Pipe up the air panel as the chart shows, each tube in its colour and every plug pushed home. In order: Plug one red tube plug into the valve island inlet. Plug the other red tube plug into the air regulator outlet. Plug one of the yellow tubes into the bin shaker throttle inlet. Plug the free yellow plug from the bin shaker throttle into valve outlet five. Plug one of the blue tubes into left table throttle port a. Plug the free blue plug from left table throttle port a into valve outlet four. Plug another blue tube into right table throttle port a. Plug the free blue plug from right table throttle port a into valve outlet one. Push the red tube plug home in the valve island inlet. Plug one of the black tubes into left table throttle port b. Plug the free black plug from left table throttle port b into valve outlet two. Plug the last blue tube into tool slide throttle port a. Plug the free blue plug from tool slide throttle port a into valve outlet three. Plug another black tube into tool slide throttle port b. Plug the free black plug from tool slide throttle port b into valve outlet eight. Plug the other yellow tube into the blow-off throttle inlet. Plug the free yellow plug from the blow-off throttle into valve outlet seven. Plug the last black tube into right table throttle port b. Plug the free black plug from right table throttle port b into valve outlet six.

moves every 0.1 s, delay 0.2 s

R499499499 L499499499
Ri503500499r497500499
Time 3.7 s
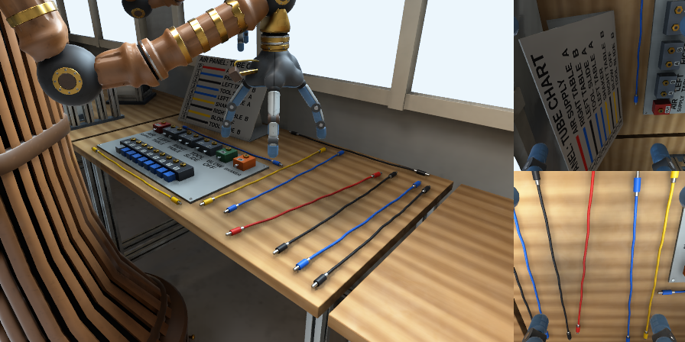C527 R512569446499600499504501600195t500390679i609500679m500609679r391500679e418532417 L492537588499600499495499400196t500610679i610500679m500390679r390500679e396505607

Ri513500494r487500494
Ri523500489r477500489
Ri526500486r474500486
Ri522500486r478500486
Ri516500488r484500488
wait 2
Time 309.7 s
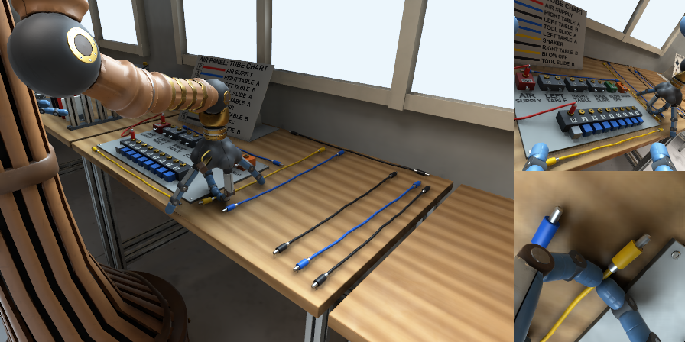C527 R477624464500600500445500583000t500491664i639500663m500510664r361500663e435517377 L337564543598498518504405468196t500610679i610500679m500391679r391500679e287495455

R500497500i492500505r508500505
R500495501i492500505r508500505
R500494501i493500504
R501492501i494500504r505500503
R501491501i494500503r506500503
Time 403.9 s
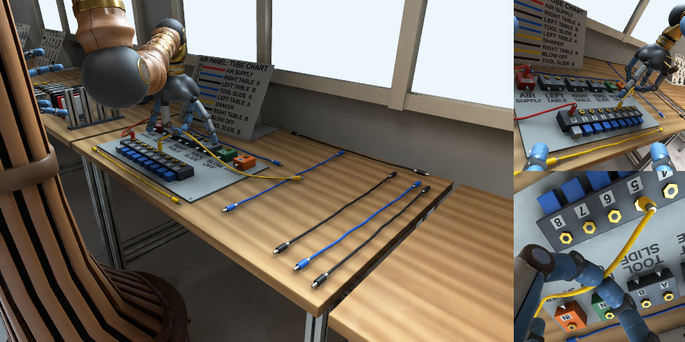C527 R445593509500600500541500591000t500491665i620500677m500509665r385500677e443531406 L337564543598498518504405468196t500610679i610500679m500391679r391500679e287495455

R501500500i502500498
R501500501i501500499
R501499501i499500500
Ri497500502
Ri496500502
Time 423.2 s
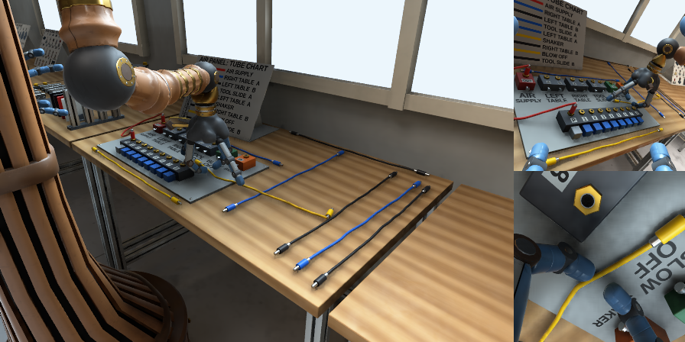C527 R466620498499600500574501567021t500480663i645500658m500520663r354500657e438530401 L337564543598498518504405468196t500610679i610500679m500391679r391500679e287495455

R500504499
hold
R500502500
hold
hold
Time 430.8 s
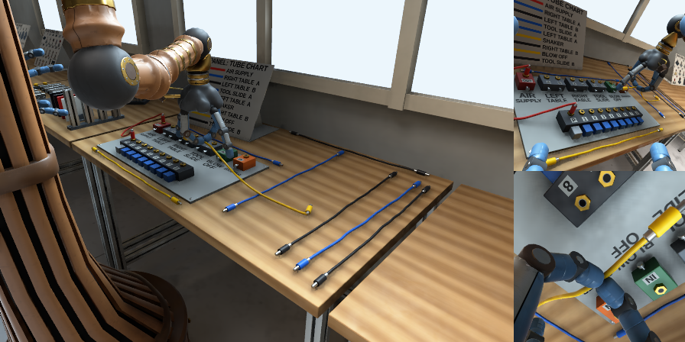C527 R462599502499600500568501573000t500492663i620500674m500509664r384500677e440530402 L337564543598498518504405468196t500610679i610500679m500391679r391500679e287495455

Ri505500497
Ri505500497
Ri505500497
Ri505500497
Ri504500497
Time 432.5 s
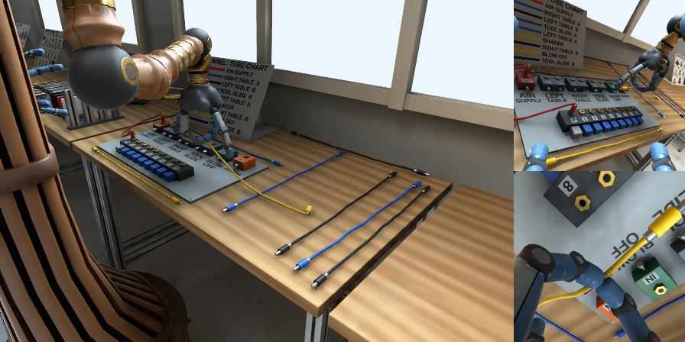C527 R462599502499600500568501573000t500492663i635500665m500509664r384500677e440530402 L337564543598498518504405468196t500610679i610500679m500391679r391500679e287495455

R511517489500499500500i502500498e505496491
R511517489
R510517489i502500498
R509516491i503500498
R508515492i503500498
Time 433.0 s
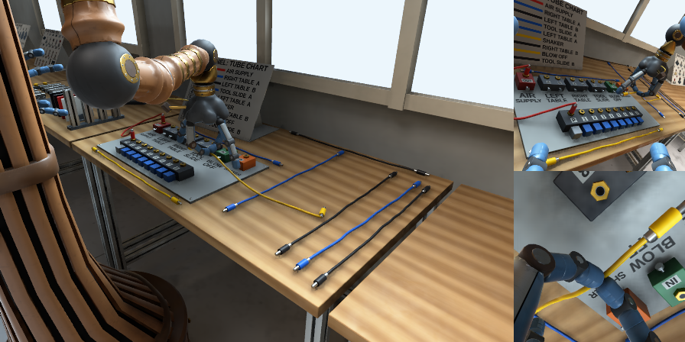C527 R467606497499600500567501575000t500492663i636500663m500509664r384500677e441528398 L337564543598498518504405468196t500610679i610500679m500391679r391500679e287495455

R507513492
R507513493
R506512495
R504511496
R503509497
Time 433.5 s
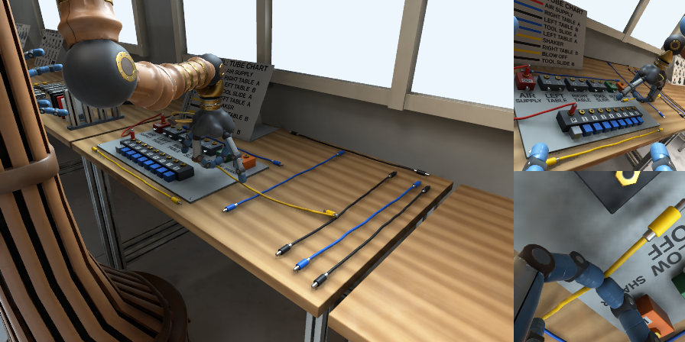C527 R471614493499600500567501575000t500492663i639500661m500509664r384500677e441527396 L337564543598498518504405468196t500610679i610500679m500391679r391500679e287495455

R502508497
R501506498
R501504500
Re504499499
hold
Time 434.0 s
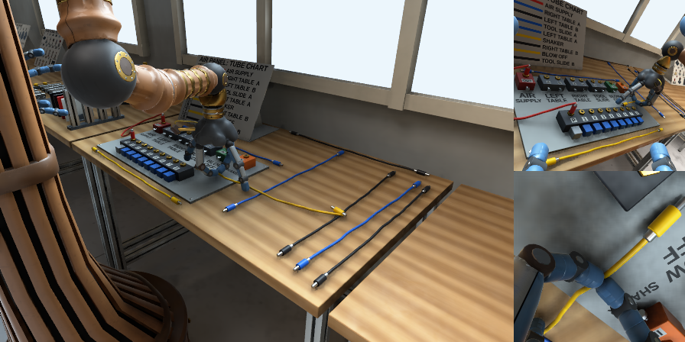C527 R473619491499600500567501575000t500492663i639500661m500509664r384500677e441527395 L337564543598498518504405468196t500610679i610500679m500391679r391500679e287495455

hold
hold
hold
Rt500494499i507500496m500505499r470500481
Rt500487499m500512499
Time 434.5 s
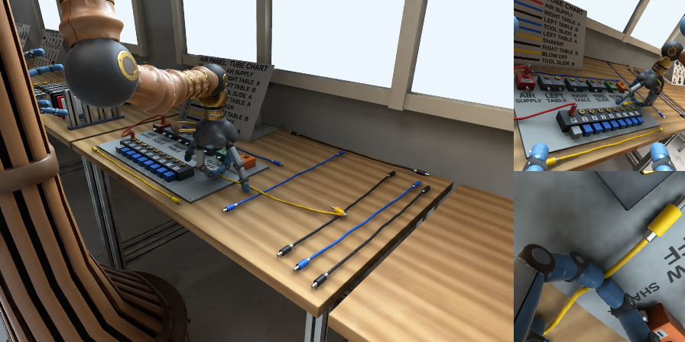C527 R473620491499600500567501575000t500492663i639500661m500509664r384500677e442527395 L337564543598498518504405468196t500610679i610500679m500391679r391500679e287495455

Rt500484499m500515498
Rt500490500m500511500
Rt500498501m500503501
Rt500503501
Rm500497501
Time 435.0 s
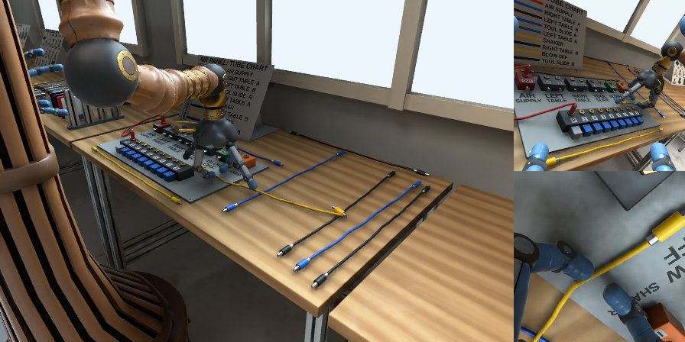C527 R473620491499600500567501575024t500477662i646500657m500521662r355500659e442527395 L337564543598498518504405468196t500610679i610500679m500391679r391500679e287495455

Rm500498500
hold
hold
hold
hold
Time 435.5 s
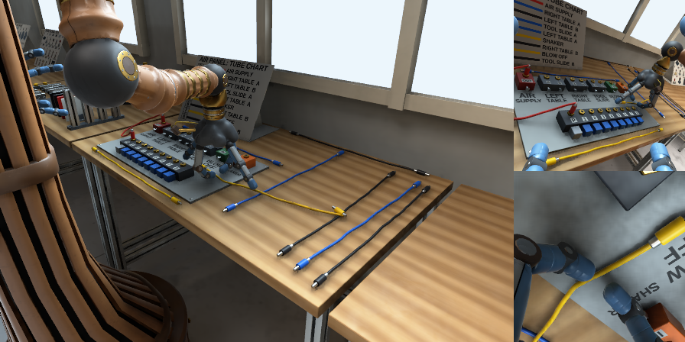C527 R473620491499600500567501575020t500480663i646500657m500520663r355500658e442527395 L337564543598498518504405468196t500610679i610500679m500391679r391500679e287495455

hold
hold
hold
hold
hold
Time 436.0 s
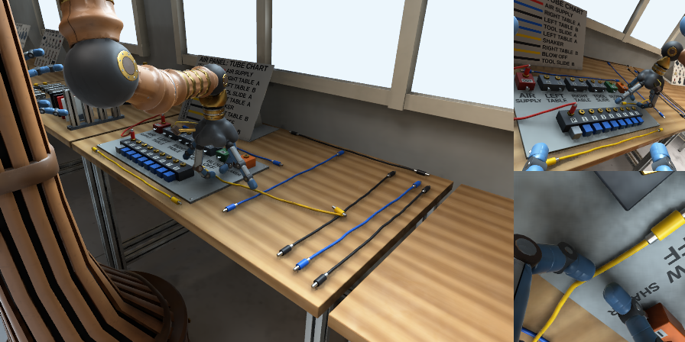C527 R473620491499600500567501575020t500480663i646500657m500520663r355500658e442527395 L337564543598498518504405468196t500610679i610500679m500391679r391500679e287495455

hold
hold
hold
R502497499499500498500
R504494497497500497500
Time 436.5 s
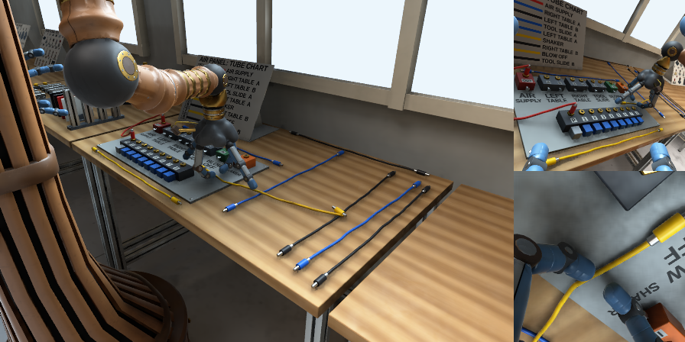C527 R473620491499600500567501575020t500480663i646500657m500520663r355500658e442527395 L337564543598498518504405468196t500610679i610500679m500391679r391500679e287495455

R505494494496500496500
R506495492496500495500
R507496489495500495500
R506498487495500495500
R505500489496500496500
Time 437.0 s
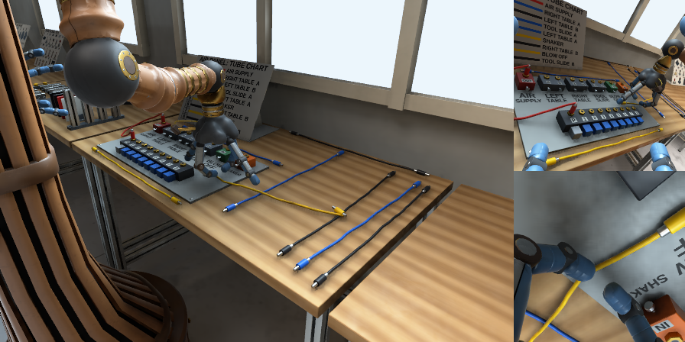C527 R475617488505600495567500575020t500480663i646500657m500520663r355500658e442526395 L337564543598498518504405468196t500610679i610500679m500391679r391500679e287495455

R505501492497500497500
R504502496498500498500
R504502499499500498500
R505501502
R505500505
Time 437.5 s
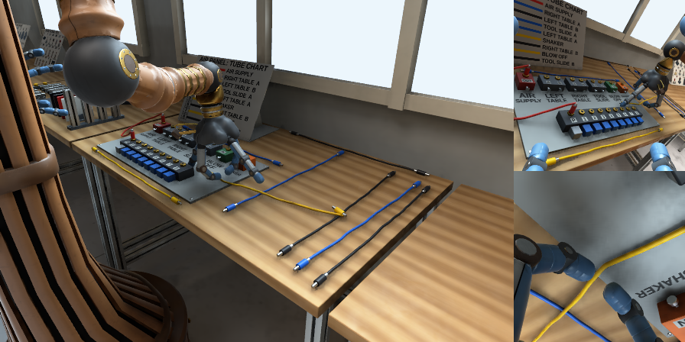C527 R478617483512599489567501575020t500480663i646500657m500520663r355500658e443526394 L337564543598498518504405468196t500610679i610500679m500391679r391500679e287495455

R505499506
R506499506
R506500505
R506500505
R506500504
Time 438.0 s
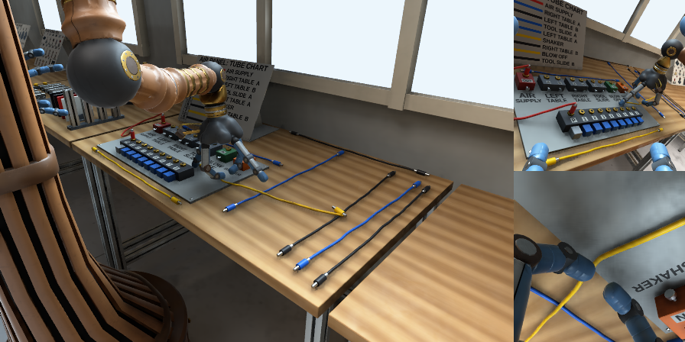C527 R481617485512599489567500575020t500480663i646500657m500520663r355500658e443527396 L337564543598498518504405468196t500610679i610500679m500391679r391500679e287495455

R506500503e504501504
R507499502
R507499502
R507500502
R506500502
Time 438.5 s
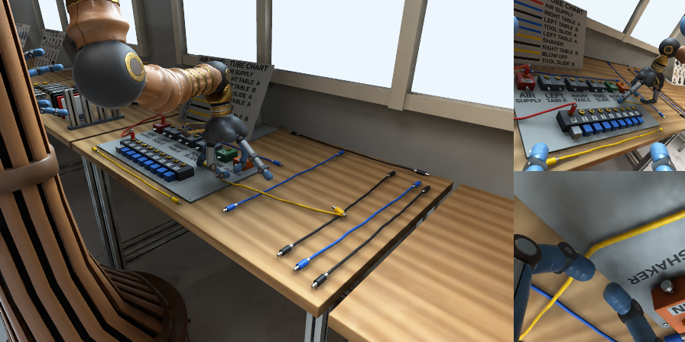C527 R485617486512599488567500575020t500480663i647500657m500520663r355500658e444528399 L337564543598498518504405468196t500610679i610500679m500391679r391500679e287495455

R505499501
R504500500
R503500500
hold
hold
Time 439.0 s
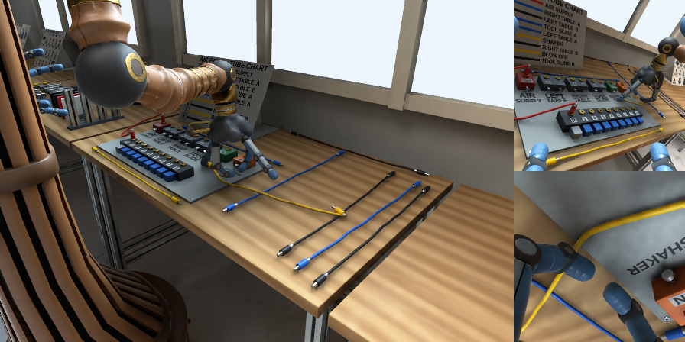C527 R488617487512599489567500575020t500480663i647500657m500520663r355500658e444528400 L337564543598498518504405468196t500610679i610500679m500391679r391500679e287495455

hold
R499494500
R498489500500499500500
R495485500501496502500
R492483500501492504500
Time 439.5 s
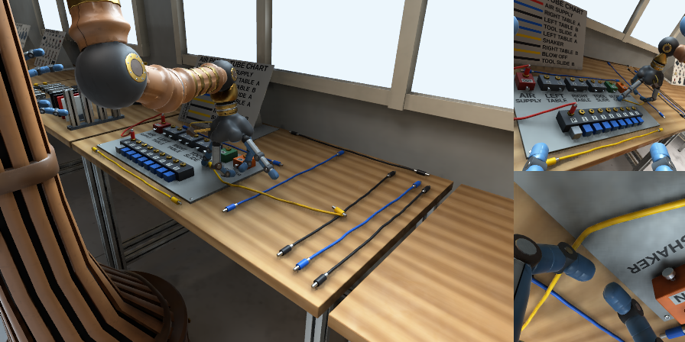C527 R488616487513599489567500575020t500480663i647500657m500520663r355500658e444528400 L337564543598498518504405468196t500610679i610500679m500391679r391500679e287495455

R489482501502489505500
R485484502504487506500e510491485
R480486501504486507500
R478487501504486507500
R481491502503489505500
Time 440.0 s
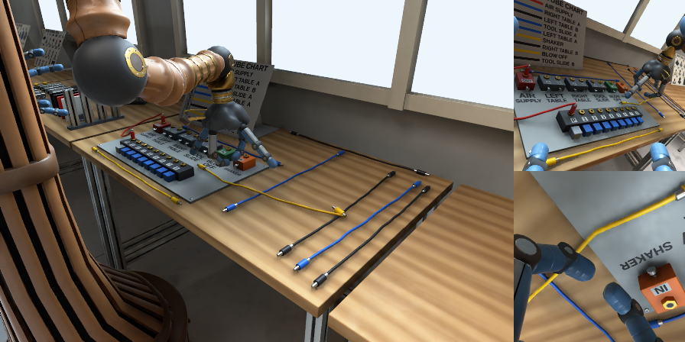C527 R483607487507600494554501584020t500480663i646500657m500520663r355500658e446525394 L337564543598498518504405468196t500610679i610500679m500391679r391500679e287495455

R487495502502492504500
R492497502
hold
hold
hold
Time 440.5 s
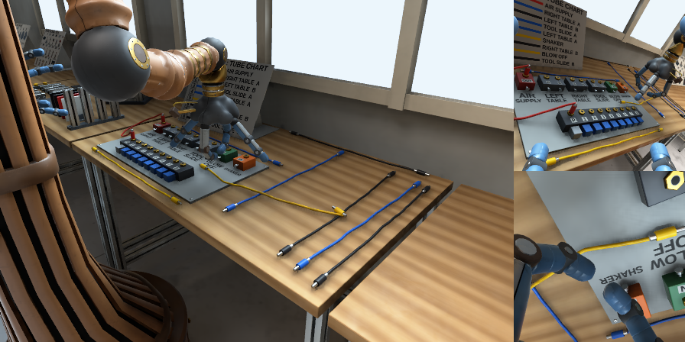C527 R474603488500600500537500593020t500480663i646500657m500520663r355500658e449522389 L337564543598498518504405468196t500610679i610500679m500391679r391500679e287495455

hold
hold
hold
Rt500495503i497500502m500505503r502500501
Rt500475514i488500509m500526515r511500508
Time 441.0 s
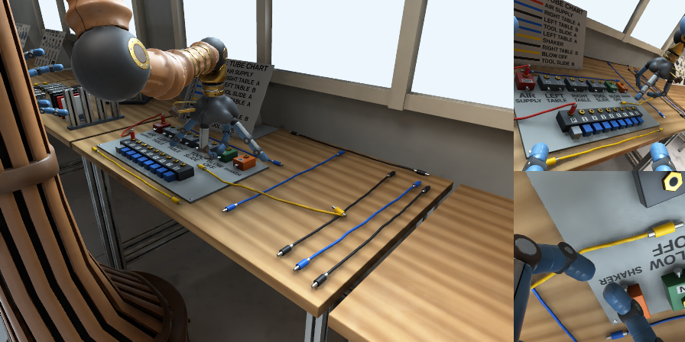C527 R474603488499600500538501593020t500480663i646500657m500520663r355500658e449522389 L337564543598498518504405468196t500610679i610500679m500391679r391500679e287495455

Rt500445520i476500516m500557520r523500515
Rt500432516i469500518m500576514r530500517
Rt500440504i474500514m500562503r526500514
Rt500460495m500541495r516500507
hold
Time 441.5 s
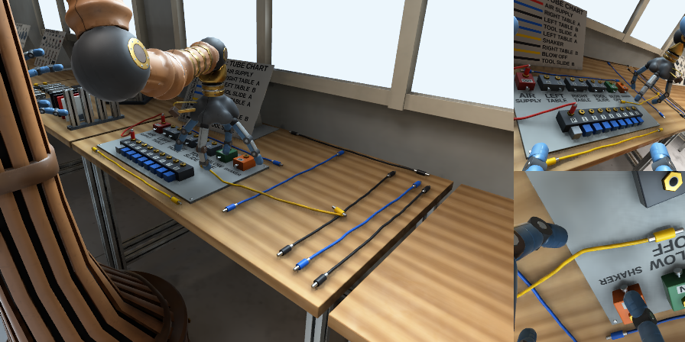C527 R474603488499600500538501593119t500431684i626500671m500569684r375500672e449522389 L337564543598498518504405468196t500610679i610500679m500391679r391500679e287495455

hold
hold
hold
hold
Rt500502500i498500500m500499500r502500500
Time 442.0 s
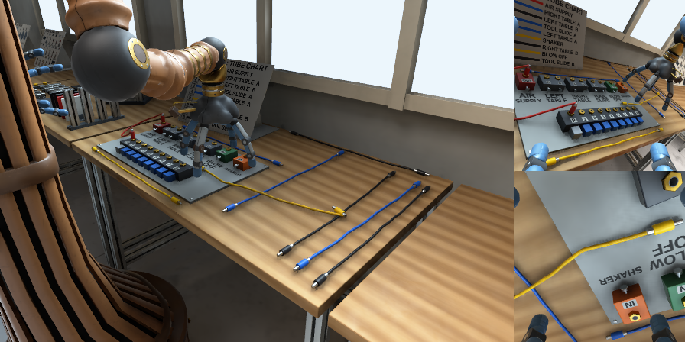C527 R474603488499600500538501593195t500391679i610500679m500609679r391500679e449522389 L337564543598498518504405468196t500610679i610500679m500391679r391500679e287495455

Rt500508500i493500500m500493500r507500500
Rt500513500i488500500m500488500r512500500
Rt500511500i489500500m500489500r512500500
Rt500508500i489500500m500489500r512500500
Rt500505500i489500500m500489500r512500500
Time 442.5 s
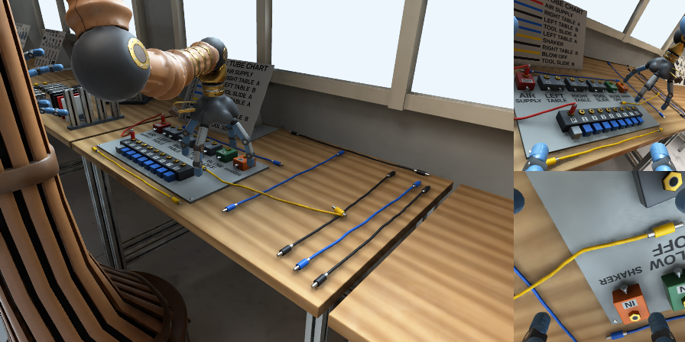C527 R474603488499600500538501593185t500398679i603500679m500603679r398500679e449522389 L337564543598498518504405468196t500610679i610500679m500391679r391500679e287495455

Rt500504500i489500500m500489500r512500500
Rt500505500i489500500m500489500r512500500
Rt500507500i489500500m500489500r512500500
Rt500508500i489500500m500489500r512500500
Rt500509500i489500500m500489500r512500500
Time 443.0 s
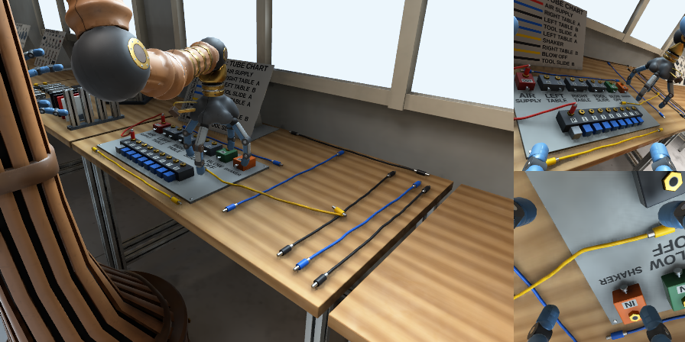C527 R474603488499600500538501593158t500409679i586500679m500586679r416500679e449522389 L337564543598498518504405468196t500610679i610500679m500391679r391500679e287495455

Rt500509500i489500500m500489500r512500500
Rt500509500i488500500m500488500r512500500
Rt500509500i488500500m500488500r512500500
Rt500509500i488500500m500488500r512500500
Rt500511500i488500500m500488500r512500500
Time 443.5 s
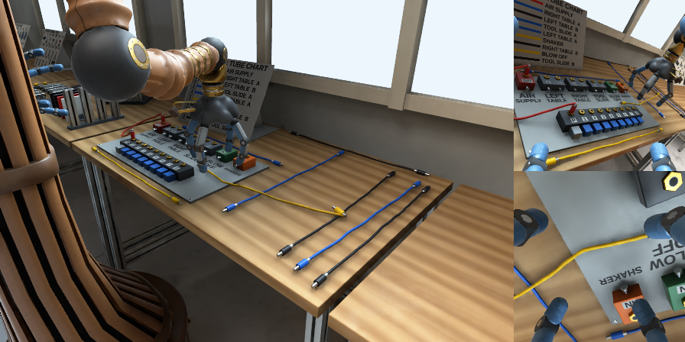C527 R474603488499600500538501593128t500422679i570500679m500570679r434500679e449522389 L337564543598498518504405468196t500610679i610500679m500391679r391500679e287495455

Rt500512500i488500500m500488500r512500500
Rt500512500i487500500m500487500r512500500
Rt500512500i487500500m500487500r512500500
Rt500512500i487500500m500487500r512500500
Rt500512500i487500500m500487500r513500500
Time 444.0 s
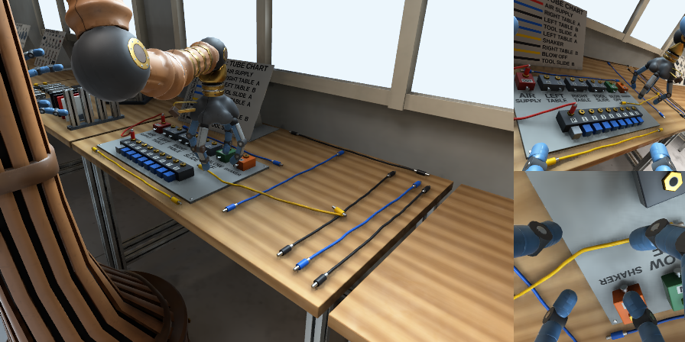C527 R474603488499600500538501593094t500439679i552500679m500552679r451500679e449522389 L337564543598498518504405468196t500610679i610500679m500391679r391500679e287495455

Rt500512500i487500500m500487500r511500500
Rt500512500i494500500m500494500r506500500
Rt500512500i494500500m500494500r504500500
Rt500512500
Rt500503498i490500497m500490497r508500497
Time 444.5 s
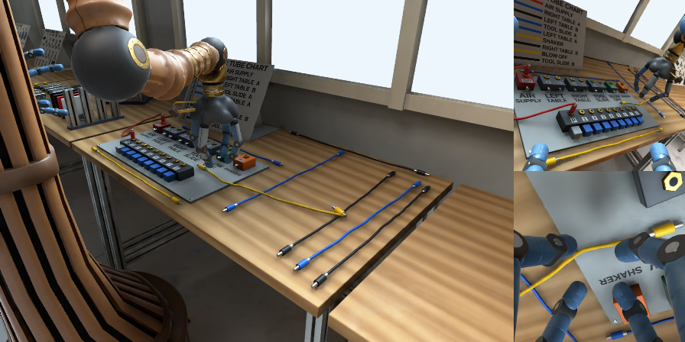C527 R474603488499600500538501593057t500457679i534500680m500534679r467500679e449522389 L337564543598498518504405468196t500610679i610500679m500391679r391500679e287495455

Rt500500499i498500499m500498499r501500499
Rt500502500m500501500r499500500
Rm500503501r497500501
hold
hold
